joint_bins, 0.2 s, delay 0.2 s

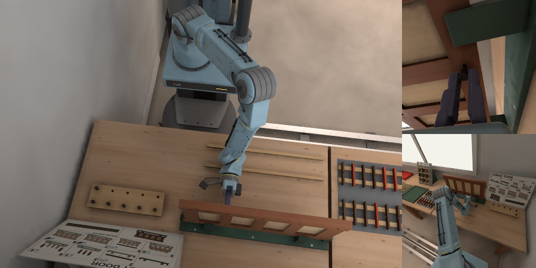R joints -40 68 -19 107 58 -88 -52, 671 204 77, 100 1 -2, -2 0 -100, 11. Torso joints 591. Base. Camera 940 180 1287, -40 -8 -91, -14 99 -2

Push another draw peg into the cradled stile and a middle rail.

129 129 128 125 126 131 126 1 128 128 128 128
